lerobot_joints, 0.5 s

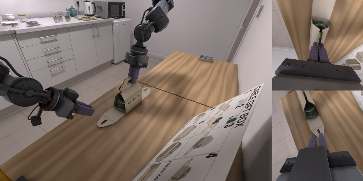R joints 4 70 -72 110 -5 2 24, 233 -208 99, 25 67 -70, 94 -35 0, 12. L joints 41 30 -84 108 -65 -38 53, 277 27 130, -3 -27 -96, 99 -12 1, 8. Torso joints 678. Base. Camera 552 -460 451, -38 74 -56, 87 49 6
{"right_j1.pos": 4.0, "right_j2.pos": 69.7, "right_j3.pos": -72.1, "right_j4.pos": 110.4, "right_j5.pos": -4.6, "right_j6.pos": 2.2, "right_j7.pos": 24.1, "right_grip.pos": 13, "left_j1.pos": 40.9, "left_j2.pos": 30.3, "left_j3.pos": -83.7, "left_j4.pos": 108.2, "left_j5.pos": -64.5, "left_j6.pos": -38.1, "left_j7.pos": 53.4, "left_grip.pos": 9, "t1.pos": 678.1, "forward.pos": 0.0, "left.pos": 0.0, "turn_left.pos": 0.0}

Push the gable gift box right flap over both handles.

{"right_j1.pos": 11.3, "right_j2.pos": 63.9, "right_j3.pos": -73.2, "right_j4.pos": 97.8, "right_j5.pos": -17.9, "right_j6.pos": 9.3, "right_j7.pos": 16.3, "right_grip.pos": 13, "left_j1.pos": 39.4, "left_j2.pos": 35.2, "left_j3.pos": -82.2, "left_j4.pos": 110.5, "left_j5.pos": -59.3, "left_j6.pos": -34.3, "left_j7.pos": 47.8, "left_grip.pos": 6, "t1.pos": 678.2, "forward.pos": 0.0, "left.pos": 0.0, "turn_left.pos": 0.0}
